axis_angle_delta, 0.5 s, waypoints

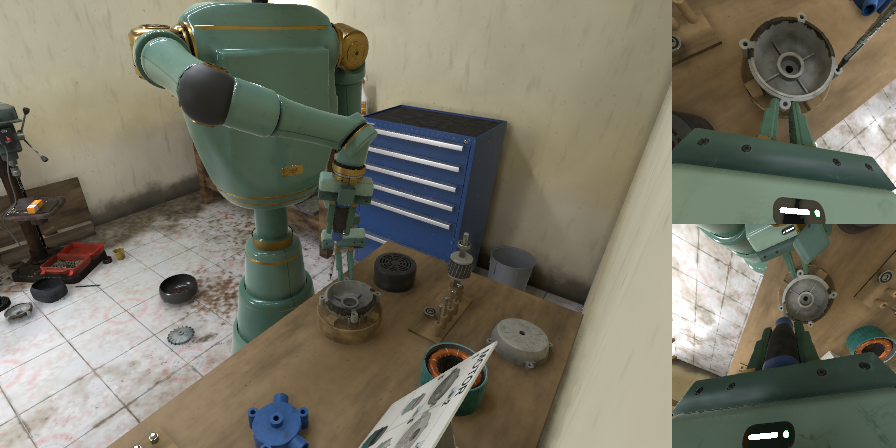R 349 -4 258, -7 -12 -99, 53 83 -14, 29. L 312 50 84, 56 -31 -77, -47 -88 0, 15. Base. Camera 971 -456 676, -72 52 -47, 58 82 1

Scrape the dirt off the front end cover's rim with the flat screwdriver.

right position: -0.1 0.7 0.1; rotation: 0.00 0.00 -1.00 21.3; gripper: 1.9
left position: 0.0 0.0 0.0; rotation: 0.22 -0.20 -0.96 0.9; gripper: 0.0
